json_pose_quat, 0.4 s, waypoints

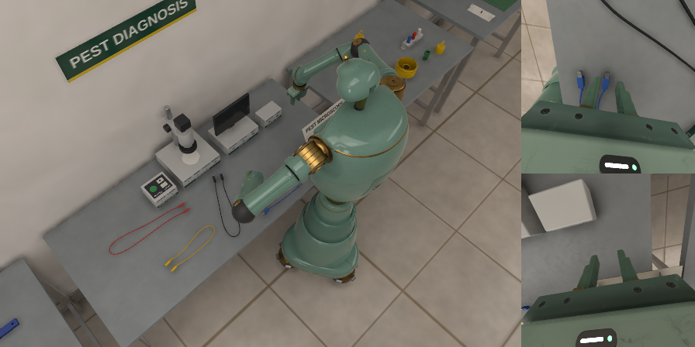R 483 -181 172, 11 0 -99, 0 -100 0, 34. L 235 344 65, 0 0 -100, 100 -9 0, 28. Base. Camera -465 962 1854, 38 -36 -85, -68 -73 0
{"right": {"position": [0.483, -0.181, 0.172], "rotation": [0.000, -0.999, -0.001, -0.053], "gripper": 0.034}, "left": {"position": [0.235, 0.344, 0.065], "rotation": [0.002, 0.737, 0.676, 0.000], "gripper": 0.028}, "base": [0.000, 0.000, 0.000]}

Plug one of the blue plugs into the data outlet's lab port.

{"right": {"position": [0.483, -0.182, 0.171], "rotation": [0.002, -0.999, 0.000, -0.054]}, "left": {"position": [0.235, 0.344, 0.045], "rotation": [0.002, 0.741, 0.672, 0.002]}}
